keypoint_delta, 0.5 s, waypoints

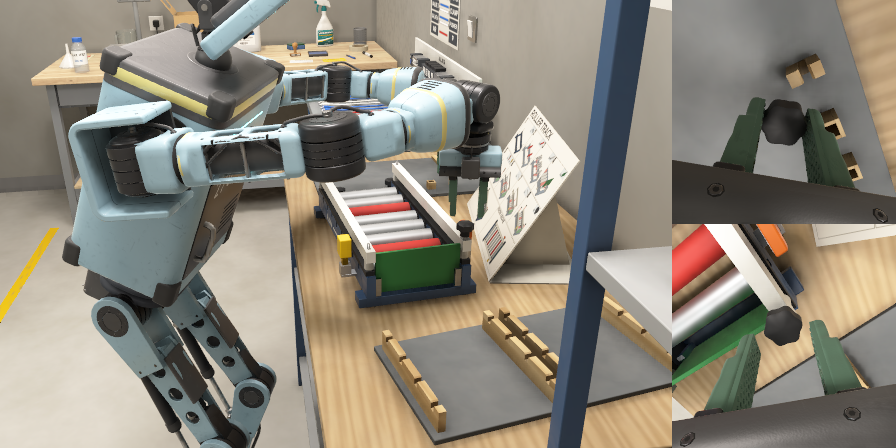R 237 502 1186, 0 100 0, 99 0 -14, 41. L 285 624 1777, -1 100 0, -50 0 -86, 31. Base. Camera 682, -1 41 91, 100 2 0

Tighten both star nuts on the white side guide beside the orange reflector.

R500500500501500477499500523 L484390482508500508494500493 B500500500
